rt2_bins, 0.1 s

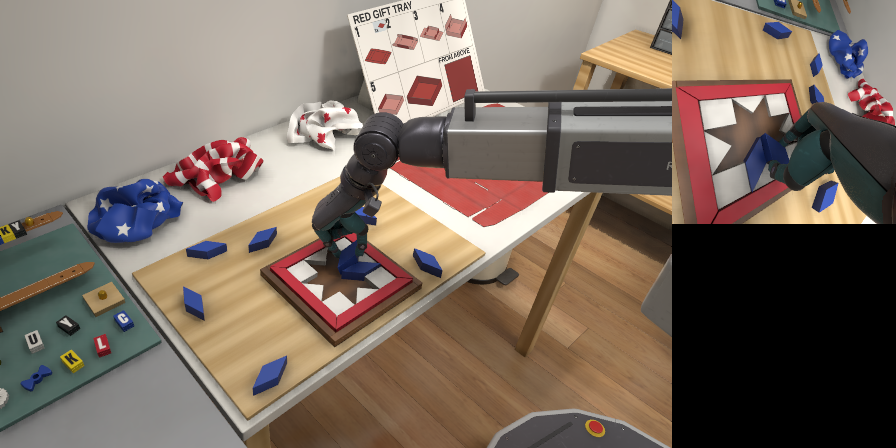R 497 420 853, -16 -30 -94, 61 72 -33, 7, tips 15 26 122, 16 65 123, 7 32 76, -8 29 69, -17 31 60. Base. Camera -87 800 1492, 66 -40 -64, -49 -87 4

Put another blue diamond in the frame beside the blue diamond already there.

0 127 127 133 128 128 128 255 128 128 128 128 128 128 128 128 128 128 128 128 128 128 128 128 128 128
